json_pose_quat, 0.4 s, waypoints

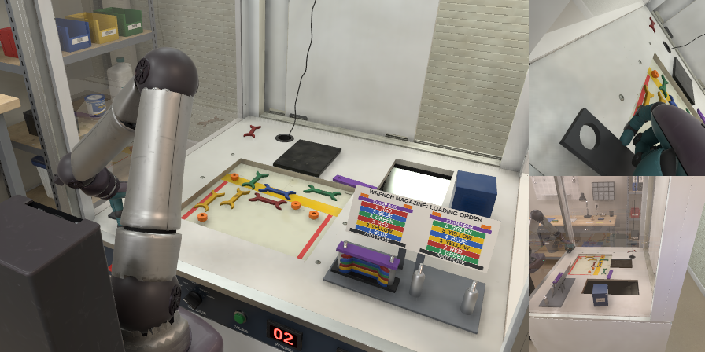R 362 299 31, 6 -20 -98, 100 8 4, 24, tips 16 20 106, 17 73 108, 7 45 64, -10 42 57, -22 41 52. Base. Camera -337 -417 693, 78 40 -49, 46 -89 1
{"arm": {"position": [0.362, 0.299, 0.031], "rotation": [0.092, 0.677, 0.728, -0.056], "gripper": 0.024, "thumb": [0.016, 0.020, 0.106], "index": [0.017, 0.073, 0.108], "middle": [0.007, 0.045, 0.064], "ring": [-0.010, 0.042, 0.057], "little": [-0.022, 0.041, 0.052]}, "base": [0.000, 0.000, 0.000]}

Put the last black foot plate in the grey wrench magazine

{"arm": {"position": [0.385, 0.151, 0.060], "rotation": [0.095, 0.684, 0.722, -0.056], "gripper": 0.008, "thumb": [0.016, 0.025, 0.105], "index": [0.017, 0.068, 0.106], "middle": [0.007, 0.045, 0.063], "ring": [-0.011, 0.043, 0.056], "little": [-0.021, 0.041, 0.051]}}
